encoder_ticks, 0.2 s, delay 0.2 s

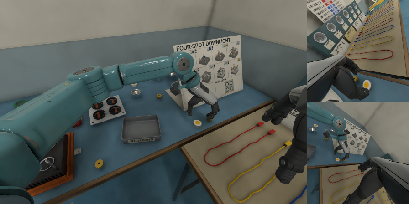R joints 119 28 -62 133 86 -115 99, 399 -93 250, 0 0 -100, 100 0 0, 96, tips 15 -12 123, 21 106 124, 4 106 125. L joints 94 25 -75 80 95 -65 -26, 585 33 75, -1 -1 -100, -23 97 0, 54, tips 15 -12 124, 21 -81 125, 4 -81 126. Torso joints 180. Base. Camera 200 39 440, 67 35 -66, 46 -89 0
3401,2371,1338,3563,3027,737,3175,96,15,-12,123,21,106,124,4,106,125,3121,2334,1191,2963,3132,1310,1753,54,15,-12,124,21,-81,125,4,-81,126,180,0,0,2048

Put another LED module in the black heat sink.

3401,2372,1339,3564,3027,738,3175,96,15,-12,123,21,106,124,4,106,125,3085,2315,1180,2930,3110,1340,1714,54,16,-13,124,21,-81,125,4,-81,126,180,0,0,2048
